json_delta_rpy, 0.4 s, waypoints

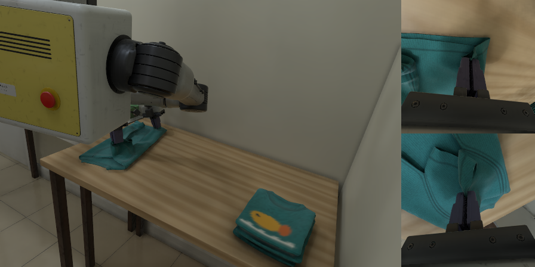R 319 35 60, -18 -29 -94, -34 -88 34, 3. L 594 -10 36, 3 -30 -95, -3 -95 30, 2. Base. Camera -511 -475 533, 90 20 -40, 27 -96 12

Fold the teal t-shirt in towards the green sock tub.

{"right": {"position": {"x": 1.4, "y": 20.9, "z": -13.7}, "rotation": {"roll": -4.0, "pitch": -0.5, "yaw": -4.9}, "grip": 0.02}, "left": {"position": {"x": 0.6, "y": 8.6, "z": -4.9}, "rotation": {"roll": -3.5, "pitch": -0.2, "yaw": -0.1}, "grip": 0.00}}
